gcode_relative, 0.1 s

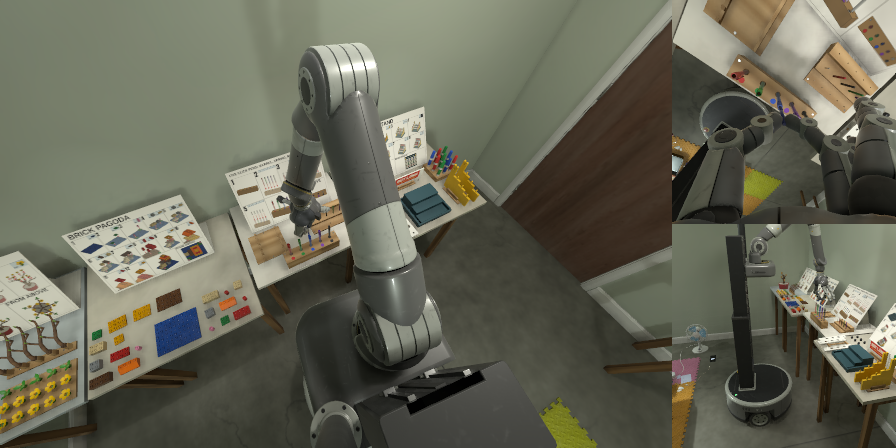R 533 59 995, 10 -3 -99, 66 -74 9, 1, tips 0 -14 175, 30 99 175, 0 10 178, -30 106 172. Base. Head -20 58. Camera 5 133 1849, 50 -18 -85, -34 -94 0

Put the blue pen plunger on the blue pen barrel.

G91 G1 X-0.2 Y-0.3 Z-1.4 A0.0 B0.0 C0.0 S0.1
